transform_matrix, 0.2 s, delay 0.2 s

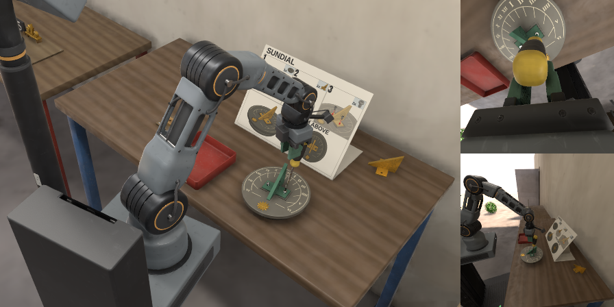R 475 -161 1059, 1 0 -100, -52 -85 0, 23. Base. Camera -531 -476 1982, 66 33 -67, 47 -88 3
matrix: 0.852 -0.523 0.006 0.475 -0.523 -0.852 -0.004 -0.161 0.007 0.000 -1.000 1.059; gripper: 0.023
base: 0.000 0.000 0.000

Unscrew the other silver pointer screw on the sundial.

matrix: 0.910 0.414 0.001 0.474 0.414 -0.910 0.001 -0.162 0.002 0.000 -1.000 1.056; gripper: 0.000
